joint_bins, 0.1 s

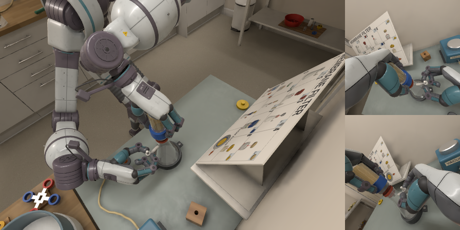R joints 25 33 37 107 97 -69 28, 607 -472 961, 25 93 -26, 97 -26 1, 3, tips 24 42 133, 27 75 135, 9 54 93. L joints 134 -19 -93 78 68 -94 104, 619 -425 1052, 0 0 -100, -99 -14 -1, 52, tips 21 -22 153, 30 -93 155, 5 -94 154. Torso joints 398. Camera 848 -641 1525, -37 47 -80, 86 51 -9

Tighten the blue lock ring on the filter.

128 128 128 128 128 128 128 3 128 128 128 128 128 128 128 128 128 127 130 128 131 126 133 122 78 128 128 128 128 128 128 128 128 128 128
